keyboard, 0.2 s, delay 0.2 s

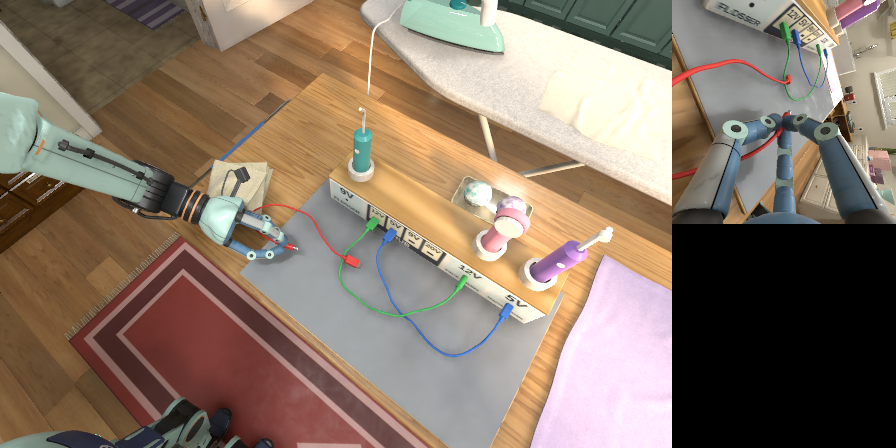R -128 589 260, 86 45 -23, 0 -45 -89, 3, tips 0 -11 147, 5 2 145, -10 7 147. Base. Camera 661, -3 89 45, 100 3 0

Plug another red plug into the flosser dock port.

> d8 w2 q5 z4
